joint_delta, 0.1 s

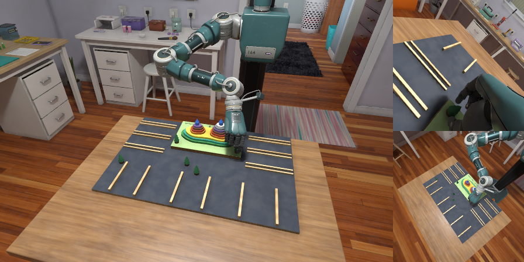R joints 70 40 -87 111 36 -66 65, 548 -30 53, 5 1 -100, 97 26 5, 15, tips 15 26 124, 15 68 125, 7 44 73, -10 40 66, -21 39 60. Torso joints 613. Camera 1282 -30 667, -78 -17 -60, -21 98 0

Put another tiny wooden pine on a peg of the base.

R516502507508519488495499t500500500i500499500m500500502r500500500l500500500
